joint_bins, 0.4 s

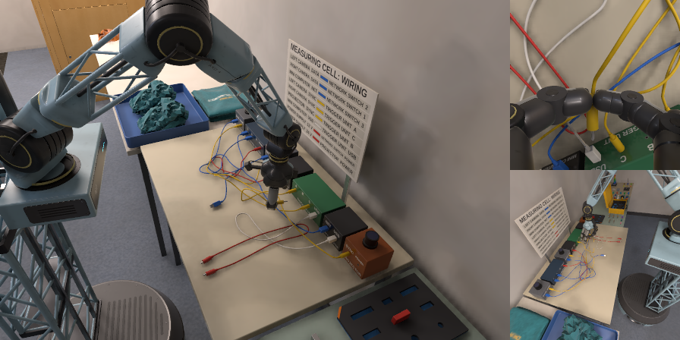R joints 26 50 33 107 -40 38 -36, 682 -4 87, -5 3 -100, 39 92 1, 0, tips 0 -15 158, 30 94 176, 0 8 161, -30 95 176. Torso joints 607. Base. Camera 413 -843 909, 19 76 -62, 97 -23 1

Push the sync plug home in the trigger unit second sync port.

123 154 143 99 105 155 54 0 128 128 128 128 128 128 128 128 128 128 128 128 128 128 128 128
